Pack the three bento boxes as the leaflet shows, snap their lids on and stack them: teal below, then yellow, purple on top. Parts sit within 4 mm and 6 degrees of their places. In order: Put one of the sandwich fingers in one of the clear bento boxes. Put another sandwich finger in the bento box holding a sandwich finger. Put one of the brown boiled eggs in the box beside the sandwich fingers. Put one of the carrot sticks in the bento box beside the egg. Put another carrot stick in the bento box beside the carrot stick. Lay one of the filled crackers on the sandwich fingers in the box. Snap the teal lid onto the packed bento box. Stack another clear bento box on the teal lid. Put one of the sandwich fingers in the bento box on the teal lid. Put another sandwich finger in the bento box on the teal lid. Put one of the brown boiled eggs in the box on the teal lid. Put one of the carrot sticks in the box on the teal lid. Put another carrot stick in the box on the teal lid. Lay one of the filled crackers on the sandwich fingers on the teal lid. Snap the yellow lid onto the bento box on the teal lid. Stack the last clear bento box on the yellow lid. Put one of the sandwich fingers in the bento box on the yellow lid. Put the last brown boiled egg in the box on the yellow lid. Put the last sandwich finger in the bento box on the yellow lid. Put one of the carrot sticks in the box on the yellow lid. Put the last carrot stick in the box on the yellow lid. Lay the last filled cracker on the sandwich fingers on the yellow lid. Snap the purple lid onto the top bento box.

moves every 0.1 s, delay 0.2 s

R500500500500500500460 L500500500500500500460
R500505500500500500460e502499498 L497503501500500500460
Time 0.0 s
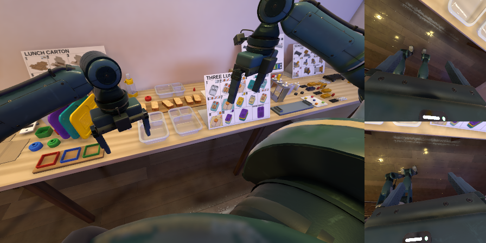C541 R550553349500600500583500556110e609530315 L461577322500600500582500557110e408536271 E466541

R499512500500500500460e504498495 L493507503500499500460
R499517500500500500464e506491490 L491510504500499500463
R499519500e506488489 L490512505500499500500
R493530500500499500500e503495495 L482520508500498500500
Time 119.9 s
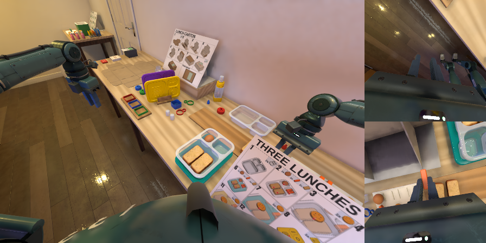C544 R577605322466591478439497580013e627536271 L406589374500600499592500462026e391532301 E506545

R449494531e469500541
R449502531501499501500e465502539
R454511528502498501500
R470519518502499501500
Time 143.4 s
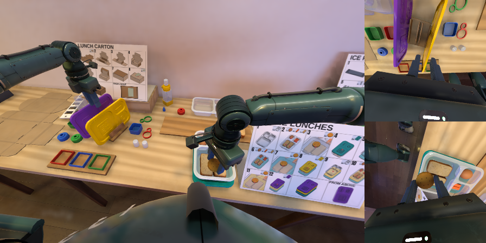C544 R528599308501600500458500591043e601532299 L406589374500600499592500462026e391532301 E506545

hold
hold
hold
hold
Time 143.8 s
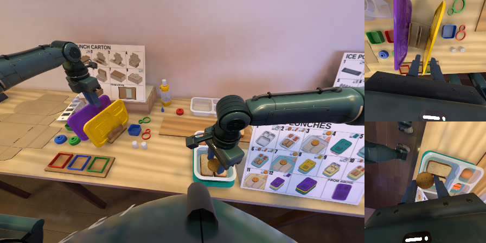C544 R528599308501600500458500591043e601532299 L406589374500600499592500462026e391532301 E506545

R499504493 L514503498500509500474
R499507487 L530505494500518500500
R499510488 L546507491500527500500
R499512493 L555508489500534500500
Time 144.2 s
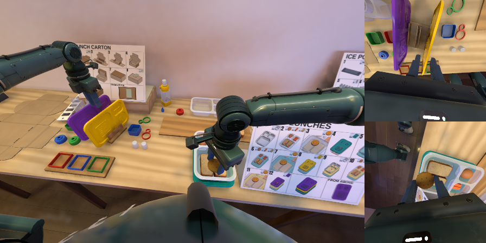C544 R527600306501600500458500591043e601533299 L411590373500600499588500453020e391533301 E506545

R500509497 L560509487500537500500e513500512
R500503499 L561509486500537499500e515501513
L561509486500537499500e520501516
L561509488499537500500
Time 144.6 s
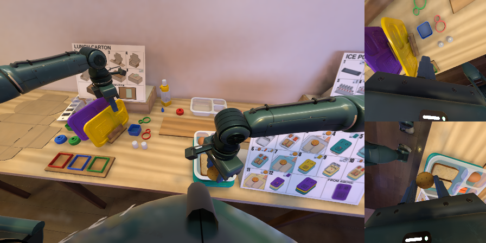C544 R527604304501600500458500591043e601536299 L435594368499600499553500415000e396534306 E506545

L561508490499537500500
L561509490500537499500
L562509489500537499500
L561510488500537499500e540504518
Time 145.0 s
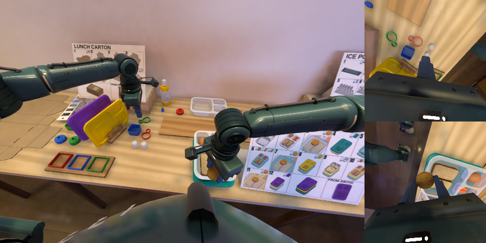C544 R527604304501600500458500591043e601535299 L462597363499600499499499400000e409536314 E506545

L560510487500537499500e541502515
L560509487500537500500
L561509487501538500500
L561509488501537499500
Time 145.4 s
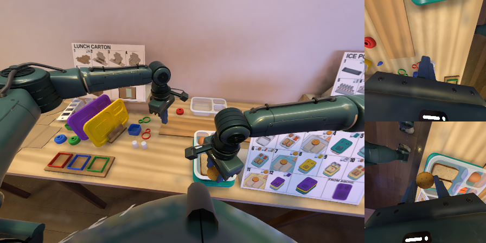C544 R527603304501600500458500591043e601535299 L489601357499600499445499417000e428537321 E506545

L560509488500537499500
L559510490500537500500e556504499
L560511491500537500500
L557511492501534499500
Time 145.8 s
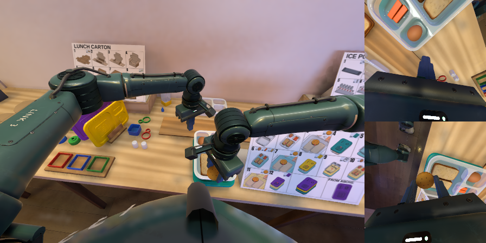C544 R527603304501600500458500591043e601535299 L516606352499600499408499460000e452541322 E506545

L542513493501525499500
L525514495500516499500
L511509498500508500500
L504504499
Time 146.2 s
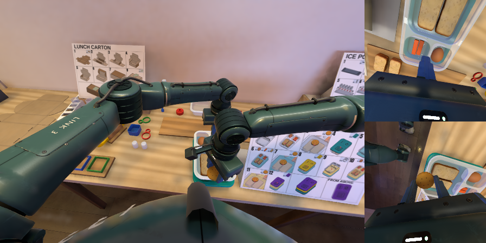C544 R527604304501600500458500591043e601535300 L538611348499600500400499504000e471545318 E506545

hold
hold
hold
hold
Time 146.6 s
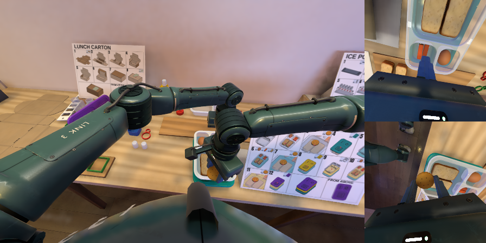C544 R527604304501600500458500591043e601535299 L540613348499600500400499508000e472546317 E506545

L499511500500499499500
L498521499500498499500
L497524499500498500500
L499520499
L500513499
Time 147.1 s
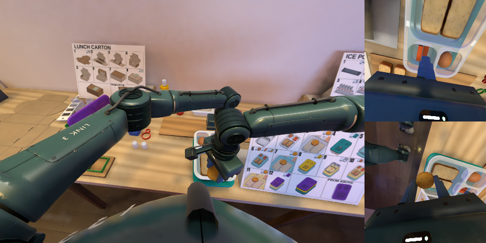C544 R527604304501600500458500591043e601535299 L539619348500600500400500507000e472550317 E506545

L499506500
L499502500
hold
hold
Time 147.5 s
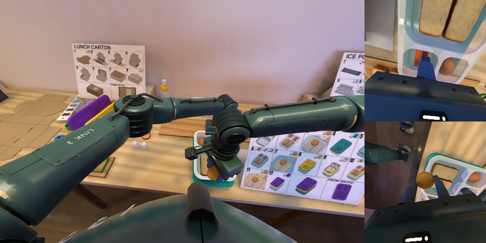C544 R527604304501600500458500591043e601535299 L539624347500600500400500506000e472552316 E506545

hold
hold
L500501500
L500502500
hold
L500502501
L499502503
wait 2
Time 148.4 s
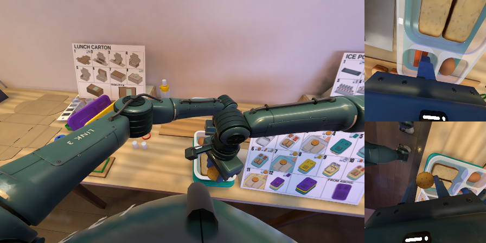C544 R527604304501600500458500591043e601535300 L539624348500600500400500506000e473552316 E506545

hold
L499487501
R501501502 L498470502500499500500
R503504510500499500500 L494455503500496500500
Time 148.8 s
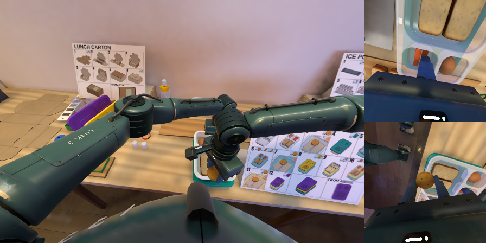C544 R527604304501600500458500591043e601535300 L538624348500600500400500506000e472551316 E506545

R505508520 L487449503500491500500
R508512531500498500500 L470457507500480500500e466474512
R509515536 L453469510500470500526e453478512
R507515528501498501500 L443482512499465500500
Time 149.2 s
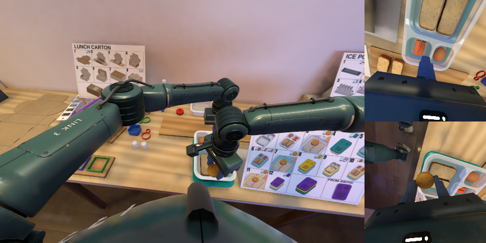C544 R529606310501600500456500590043e601537299 L534604350500600500400500495000e462541321 E506545

R505514518 L439489513499462500500
R503509508 L438493512499461501500
R501503503 L438494512499461501500
L438495513500462500500e451494492
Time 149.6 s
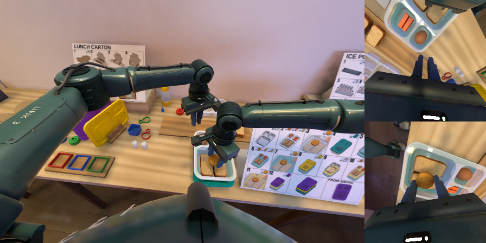C544 R532612321500600500454500589043e602540299 L509596355500600500417500444022e438537323 E506545

L438495513500462500500e454493489
L439493513499462500500e458495486
L440492513499462500500e462496485
L440493512500462501500
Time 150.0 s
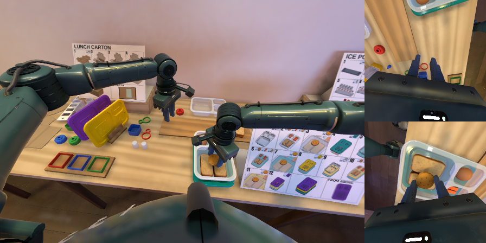C544 R532613321500600501454499589043e602540299 L481594361500600500463500407026e417535318 E506545

L439493512500462501500
L440492512500462500500
L441491512500462500500
L440491512500462501500e478495483
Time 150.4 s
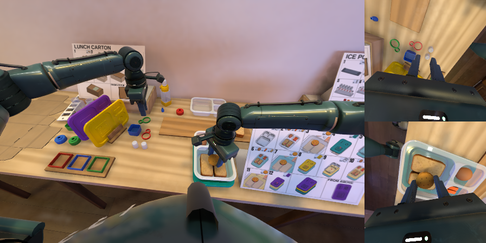C544 R532613321500600501454499589043e602540299 L454590366500600500520500402026e402534310 E506545

L439491511500462501500e481493484
L438492512500462500500e485495487
L441495512500464500500
L456501510500473500500
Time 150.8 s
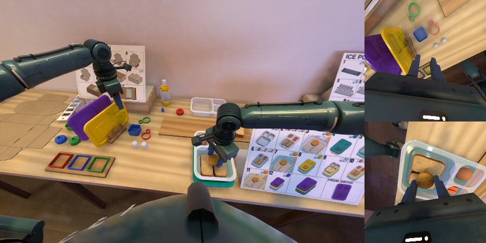C544 R532613321500600501454499589043e602540299 L428586371500600500571500430026e393532303 E506545

L473508506500483500500
L488507503500492501500
L496503502500497501500
hold
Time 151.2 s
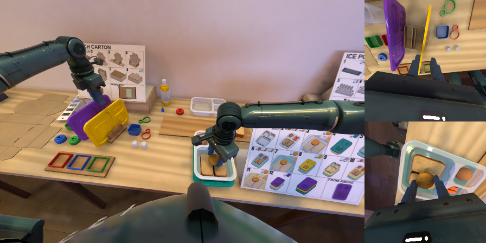C544 R532612321500600501454499589043e602540299 L411587375501600500591499460026e392533302 E506545

hold
hold
R501509501
R502518503499499500500
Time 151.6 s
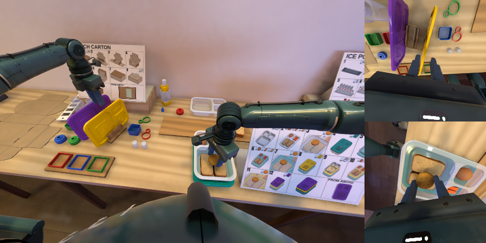C544 R532612321500600501454499589043e602540299 L410587375500600500592500461026e392533302 E506545

R501517502 L500500500
R500511500500500500500
R500506499e498500501
R501504500
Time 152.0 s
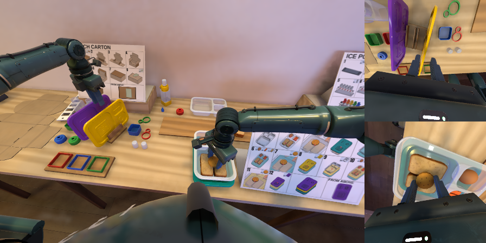C544 R532619322500600500453500589043e601543299 L410587375500600500592500461026e392533302 E506545

hold
hold
hold
R500500499500500500514 L500510500
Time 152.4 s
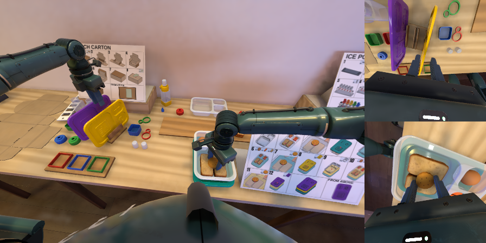C544 R532620322500600500453500589043e601543299 L410588375500600500592500461026e392533302 E506545

R500500500500500500509 L499521501
L499528501500501501500
L499528501
L500524500
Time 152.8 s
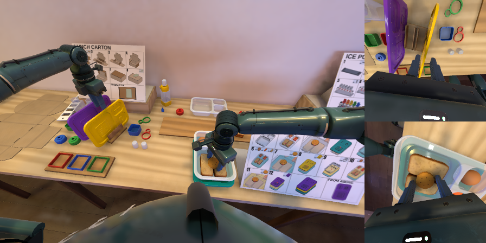C544 R532620322500600500454500589052e601543299 L410595375499600500592500460026e392536302 E506545

R500497499 L500518500
R499484499500501500500 L500511500
R499471501500505500500 L500505500501500500474
R497467506501522502500
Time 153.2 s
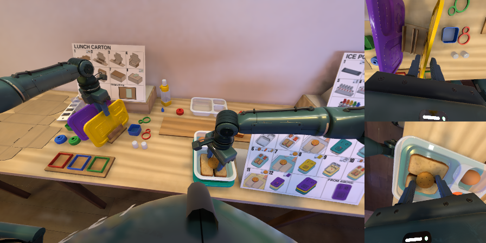C544 R532617322500600500454500589052e601542299 L410604375499600500592501460026e393540303 E506545

R494470510501539504478e502489499
R492477512500547505500e501490500
R492484513499550506500
R492488514498549507500
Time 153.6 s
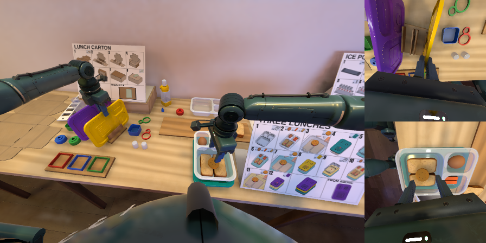C544 R530605326495600502503498600052e602537299 L410604375499600501592501460007e393540302 E506545

R492489514497549507500
R492490513496549507500e499498501
R492490512495549507500 L499498500
R493489513494549508500 L499486500e499491500
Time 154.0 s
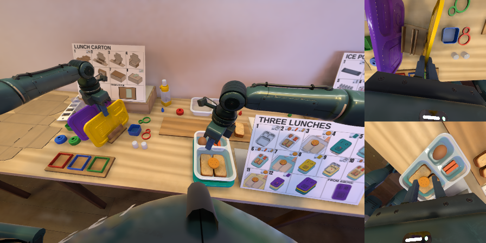C544 R526599332488599504570506571030e602536299 L410604375499600501592501460006e392540302 E506545

R493488512494549508500 L501471500500500500500
R493488512493549508500 L507456498499500498500
R492489512492548509500 L516451495497499494500
R492489513491548509500e499498501 L536464490494499486500
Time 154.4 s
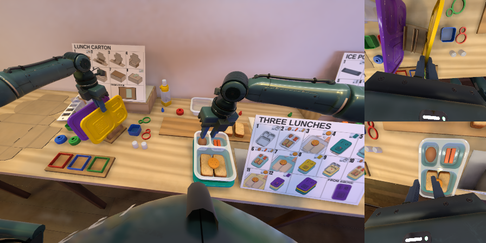C544 R523594337480598507598520503030e602536299 L411592375501600500592499460006e392535302 E506545

R492489513489548510500e498496502 L555483485492499479500
R492489513489547510500 L564497482491499476500e504508502
R492489512488547510500 L567504481490499475500e503511502
R492489512487547511500 L568506482490499475500
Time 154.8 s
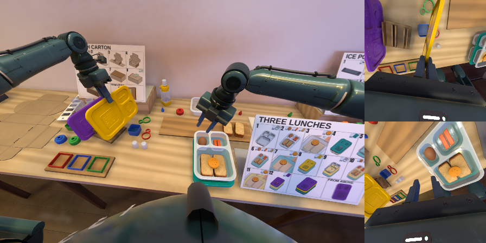C544 R520589343472595510570527434030e601535300 L432582369528595490588470463006e393534303 E506545

R493489513486547511500 L568508483490498475500
R493491513485546511500 L566507484490498475500
R492493512485543511500 L564506483490499474500
R494499509488533508500e497499502 L562506483490499475500e512525505
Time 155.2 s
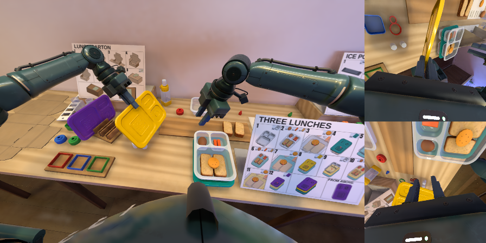C544 R517584348464592512505515401030e599536300 L462585361561576478571436472006e396543305 E506545

R496503506492523506500 L561506483490499476500
R498504503496512503500 L548505487492499481500
R499503501498504501500 L533504491494499487500
L517502495497499493500
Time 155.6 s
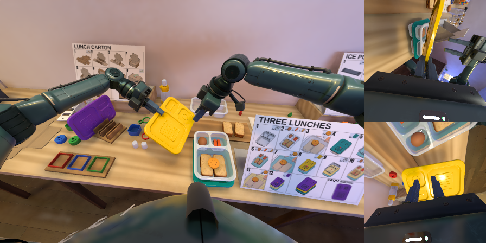C544 R515585351460591514467500405030e598536301 L486587355582548470545413483006e402554307 E506545

hold
L501500499
hold
hold
